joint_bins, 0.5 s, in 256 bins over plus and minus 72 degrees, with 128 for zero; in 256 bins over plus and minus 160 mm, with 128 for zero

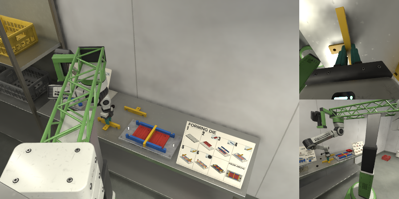R joints -66 73 128 123 -53 -70 48, 573 13 34, 0 0 -100, 89 -46 0, 16. Torso joints 602. Base. Camera -844 -317 1475, 76 1 -65, 0 -100 -1

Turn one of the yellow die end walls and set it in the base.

128 136 117 141 118 120 123 0 129 128 128 128
